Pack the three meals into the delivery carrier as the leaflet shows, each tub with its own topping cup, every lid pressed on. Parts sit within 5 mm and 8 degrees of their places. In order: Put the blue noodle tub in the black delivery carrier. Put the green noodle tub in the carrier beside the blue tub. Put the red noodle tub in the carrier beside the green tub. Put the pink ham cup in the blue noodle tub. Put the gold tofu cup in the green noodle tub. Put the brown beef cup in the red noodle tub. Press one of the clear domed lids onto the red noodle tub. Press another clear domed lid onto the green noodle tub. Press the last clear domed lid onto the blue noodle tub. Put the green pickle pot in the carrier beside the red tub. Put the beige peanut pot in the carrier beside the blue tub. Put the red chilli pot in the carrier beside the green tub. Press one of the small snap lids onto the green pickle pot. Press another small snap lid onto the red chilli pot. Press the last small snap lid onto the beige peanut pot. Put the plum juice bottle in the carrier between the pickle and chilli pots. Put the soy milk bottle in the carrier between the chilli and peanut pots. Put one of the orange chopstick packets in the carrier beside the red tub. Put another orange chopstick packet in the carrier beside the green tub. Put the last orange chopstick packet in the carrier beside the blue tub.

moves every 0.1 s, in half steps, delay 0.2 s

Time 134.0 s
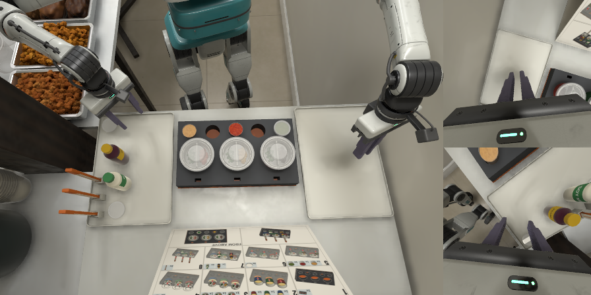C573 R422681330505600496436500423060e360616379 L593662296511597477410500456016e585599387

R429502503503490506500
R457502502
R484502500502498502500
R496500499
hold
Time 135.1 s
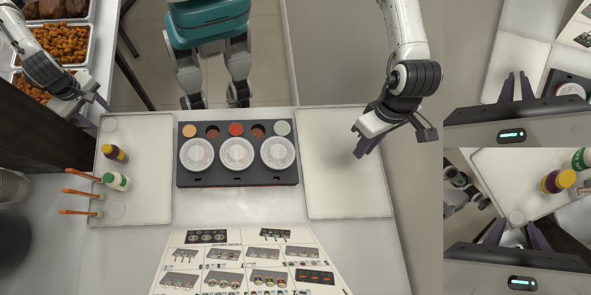C573 R400683332500600500444500417060e355619392 L593662296511597477410500456016e585599387

R498546502498500500500
R500540500
R500534500
R500526500
R500516500
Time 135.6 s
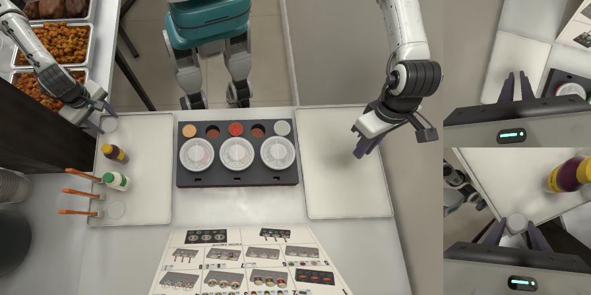C573 R400696332500600500445500417060e355620392 L593662296511597477410500456016e585599387

hold
hold
R500500502500500500488
hold
hold
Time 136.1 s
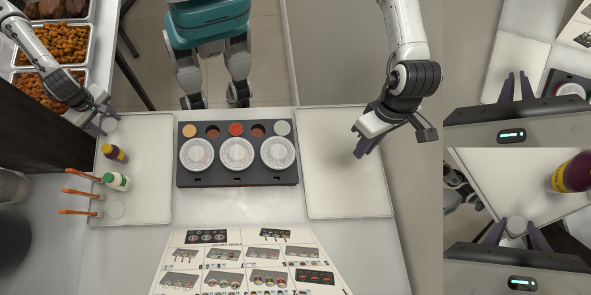C573 R400700332500600500444500417059e355620391 L593662296511597477410500456016e585599387

hold
R500500500
hold
hold
R500500500500500500495
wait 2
R500474500
R500446500
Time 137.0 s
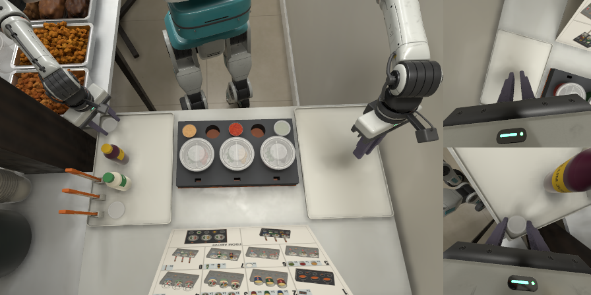C573 R400700332500600500444500417051e355620391 L593662296511597477410500456016e585599387

R504420499
R514404500502504500500
R535404496502510500500
R557418493502516500500
R582448493502522500500
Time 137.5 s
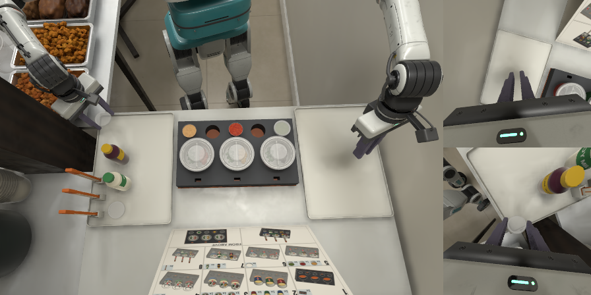C573 R401683332500600499443500418051e355619392 L593662296511597477410500456016e585599387

R600480491500526500500
R608502490500530500500
R610510488500530500500e553474418
R610512488500530498500
R608510488498530498500
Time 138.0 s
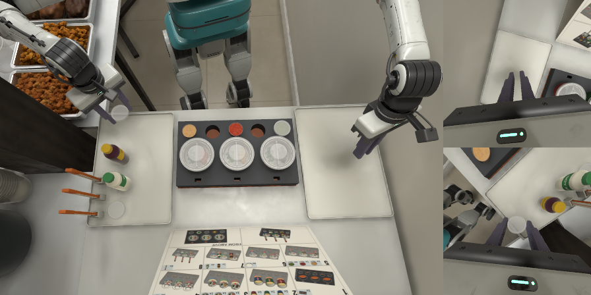C573 R424672330499600500427499432051e364614373 L593662296512597477410500456016e585599387

R608512490498530498500
R610512490500530498500
R610512488500530498500e587486439
R608512488498530498500e590486447
R606512490498530498500e593494454
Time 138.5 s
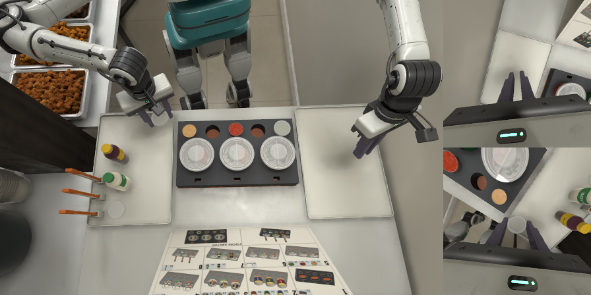C573 R454675327499600500411499455051e384610352 L593662296512597477410500456016e585599387

R608512490498530498500e596498460
R608512488498530498500e601500467
R608512488498530498500e602500475
R606510488498530498500
R602510489498528498500
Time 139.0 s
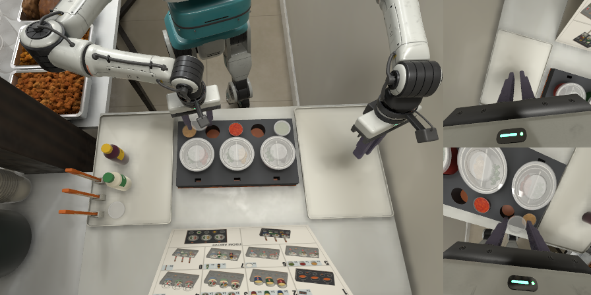C573 R484678324499600500402499482051e411608339 L593662296512597477410500456016e585599387

R582510491498522498500
R557506493498516498500
R529502496
R508500497
R500500498500500500500
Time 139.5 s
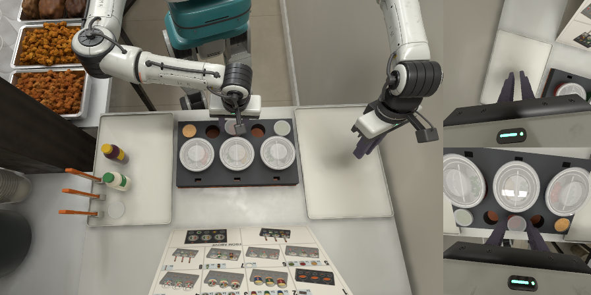C573 R508681322500600500400500505051e434609337 L593662296511597477410500456016e585599387

hold
hold
R500508500
R502516500
R502520500
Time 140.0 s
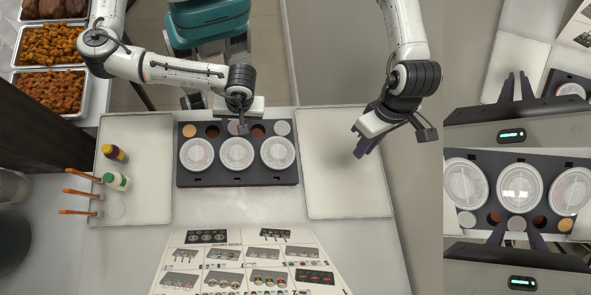C573 R509681321500600500400500506051e436609337 L593662296511597477410500456016e585599387

R500518500
R500516500
R500514500
R500506500
R500500500
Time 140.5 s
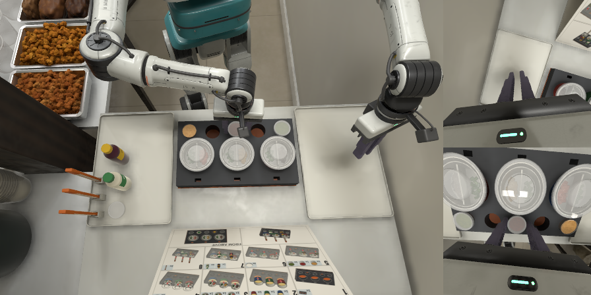C573 R509685321500600500400500506051e436612337 L593662296511597477410500456016e585599387

hold
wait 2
R502500500500500500514
R502500500500500500508
hold
hold
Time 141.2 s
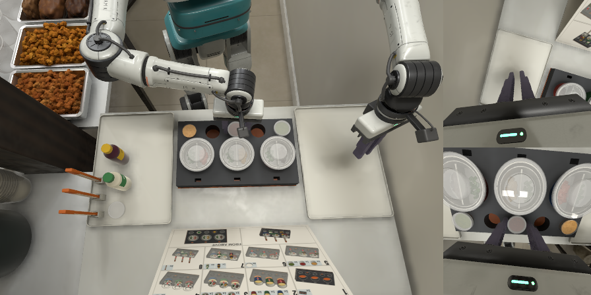C573 R509686321500600500400500506051e436612337 L593662296511597477410500456016e585599387

hold
hold
R498486500e496486501
R498462500e500476502
R491438493498504500500e492468503
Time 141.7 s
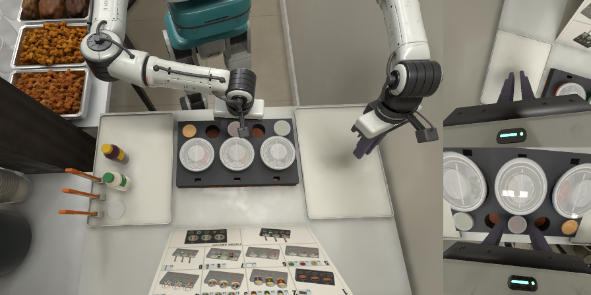C573 R509686321500600500400500506059e436612337 L593662296511597477410500456016e585599387

R472420480498510500500e473460505
R448426463496518499500e457462504
R428450448494526501500e445474505
R413470440492530503500e439484506
R409476438492532503500e438488508
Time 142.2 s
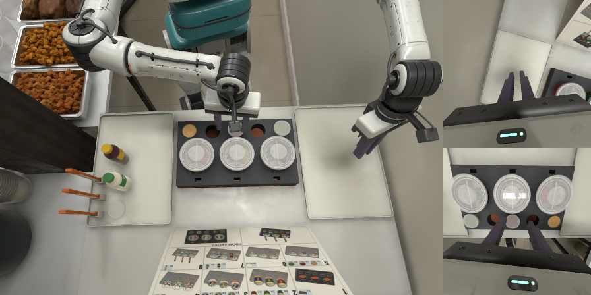C573 R503669317500600498401501514059e430603338 L593662296511597477410500456016e585599387

R409476438492532503500e444490509
R407476437491532505500e452490510
R407478437491532505500e458490511
R407478437491532505500
R407476437493532507500
